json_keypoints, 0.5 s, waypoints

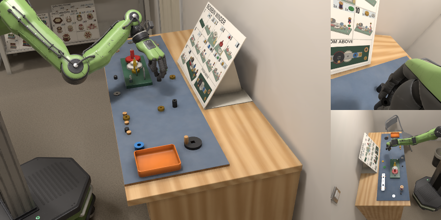R 452 -505 105, -2 -7 -100, 1 -100 7, 10, tips 16 36 124, 23 62 126, 7 60 125, -10 43 56. Base. Camera -294 -1529 780, 50 67 -55, 77 -63 -6
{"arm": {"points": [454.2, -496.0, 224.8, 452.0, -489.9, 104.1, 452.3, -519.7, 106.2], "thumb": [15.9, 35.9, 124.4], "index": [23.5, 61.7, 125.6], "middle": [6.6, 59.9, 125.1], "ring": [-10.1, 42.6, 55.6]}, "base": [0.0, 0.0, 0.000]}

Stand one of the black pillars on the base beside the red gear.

{"arm": {"points": [494.7, -369.4, 246.5, 488.6, -361.3, 126.5, 500.0, -377.8, 126.5], "thumb": [15.4, 46.1, 121.3], "index": [22.5, 56.2, 124.1], "middle": [6.4, 55.5, 123.4], "ring": [-10.1, 43.1, 55.6]}}
